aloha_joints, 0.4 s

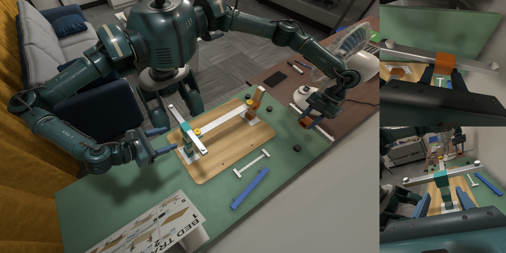R joints 73 77 -78 105 -28 63 -83, 410 -213 211, 1 93 -37, 100 -1 0, 62. L joints 83 41 -88 46 -68 82 82, 598 325 85, 1 -41 -91, 98 -16 9, 38. Torso joints 356. Base. Camera 692 -286 697, -48 27 -83, 54 84 -4
[1.456, 0.716, -1.537, 0.809, -1.183, 1.436, 1.438, 0.35, 1.270, 1.350, -1.358, 1.836, -0.484, 1.094, -1.442, 0.57, 0.356, 0.000, 0.000, 0.000]

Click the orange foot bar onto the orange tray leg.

[1.475, 0.784, -1.500, 0.912, -1.127, 1.471, 1.186, 0.00, 1.267, 1.350, -1.359, 1.836, -0.484, 1.093, -1.445, 0.57, 0.357, 0.000, 0.000, 0.000]
